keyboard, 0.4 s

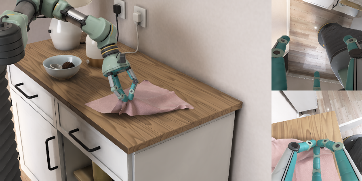R -32 676 1331, 34 80 -49, -92 38 -2, 3, tips 0 -10 145, 8 4 144, -7 4 144. L -683 460 1528, 0 100 0, 99 0 -15, 142, tips 0 82 147, 71 -41 147, -71 -41 147. Camera 757, 0 44 90, 100 0 0

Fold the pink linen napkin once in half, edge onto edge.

R> a3 r1 w6 i11 j7 x3
